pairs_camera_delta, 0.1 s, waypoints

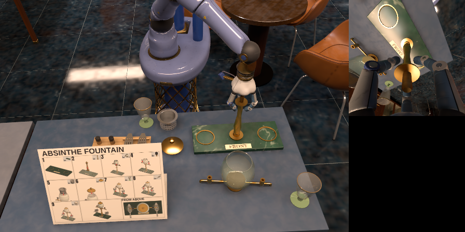R 260 -41 1178, 6 68 74, 89 -37 27, 34, tips 0 -25 147, 22 13 147, -22 13 147. Base. Camera 1065, -5 -67 -74

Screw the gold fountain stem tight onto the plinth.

position x=+0 y=+0 z=+0 rotation rx=-2.7 ry=-33.7 rz=-36.7 grip=+1 index index_x=+0 index_y=+0 index_z=+0 middle middle_x=+0 middle_y=+0 middle_z=+0
